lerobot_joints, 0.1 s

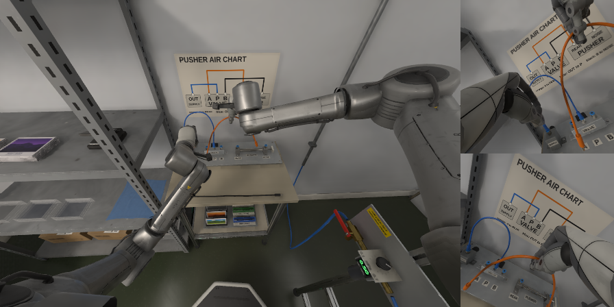R joints 93 40 -92 108 38 -66 103, 713 31 313, 25 13 -96, 96 8 26, 0, tips 18 45 135, 19 56 136, 7 48 68, -11 47 60. L joints 19 15 -26 118 -28 -70 46, 668 190 229, 62 6 -78, -77 -16 -62, 0, tips 19 -45 122, 20 -57 124, 7 -48 69, -11 -46 62. Torso joints 817. Base. Head 3 44. Camera 138 5 669, 71 4 -70, 5 -100 0
{"right_j1.pos": 93.3, "right_j2.pos": 40.4, "right_j3.pos": -91.8, "right_j4.pos": 108.0, "right_j5.pos": 38.0, "right_j6.pos": -66.1, "right_j7.pos": 103.3, "right_grip.pos": 0, "right_thumb_x.pos": 17.6, "right_thumb_y.pos": 45.3, "right_thumb_z.pos": 135.4, "right_index_x.pos": 19.3, "right_index_y.pos": 56.0, "right_index_z.pos": 135.9, "right_middle_x.pos": 6.9, "right_middle_y.pos": 48.4, "right_middle_z.pos": 67.6, "right_ring_x.pos": -10.8, "right_ring_y.pos": 47.0, "right_ring_z.pos": 60.0, "left_j1.pos": 19.2, "left_j2.pos": 14.7, "left_j3.pos": -25.8, "left_j4.pos": 117.8, "left_j5.pos": -27.6, "left_j6.pos": -70.0, "left_j7.pos": 46.2, "left_grip.pos": 0, "left_thumb_x.pos": 18.8, "left_thumb_y.pos": -45.2, "left_thumb_z.pos": 122.3, "left_index_x.pos": 19.6, "left_index_y.pos": -57.0, "left_index_z.pos": 123.9, "left_middle_x.pos": 7.3, "left_middle_y.pos": -47.8, "left_middle_z.pos": 69.3, "left_ring_x.pos": -10.8, "left_ring_y.pos": -45.6, "left_ring_z.pos": 61.8, "t1.pos": 816.9, "forward.pos": 0.0, "left.pos": 0.0, "turn_left.pos": 0.0, "pan.pos": 3.1, "tilt.pos": 44.0}

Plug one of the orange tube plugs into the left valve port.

{"right_j1.pos": 93.3, "right_j2.pos": 40.4, "right_j3.pos": -91.8, "right_j4.pos": 108.0, "right_j5.pos": 38.0, "right_j6.pos": -66.1, "right_j7.pos": 103.3, "right_grip.pos": 0, "right_thumb_x.pos": 19.4, "right_thumb_y.pos": 60.0, "right_thumb_z.pos": 130.2, "right_index_x.pos": 20.8, "right_index_y.pos": 40.6, "right_index_z.pos": 129.8, "right_middle_x.pos": 6.9, "right_middle_y.pos": 48.2, "right_middle_z.pos": 67.4, "right_ring_x.pos": -10.8, "right_ring_y.pos": 47.1, "right_ring_z.pos": 60.0, "left_j1.pos": 19.2, "left_j2.pos": 14.7, "left_j3.pos": -25.8, "left_j4.pos": 117.8, "left_j5.pos": -27.6, "left_j6.pos": -70.0, "left_j7.pos": 46.3, "left_grip.pos": 0, "left_thumb_x.pos": 19.7, "left_thumb_y.pos": -50.0, "left_thumb_z.pos": 120.5, "left_index_x.pos": 20.3, "left_index_y.pos": -52.8, "left_index_z.pos": 121.9, "left_middle_x.pos": 7.3, "left_middle_y.pos": -47.9, "left_middle_z.pos": 70.0, "left_ring_x.pos": -10.8, "left_ring_y.pos": -44.9, "left_ring_z.pos": 61.9, "t1.pos": 816.9, "forward.pos": 0.1, "left.pos": 0.0, "turn_left.pos": 0.0, "pan.pos": 3.0, "tilt.pos": 44.0}
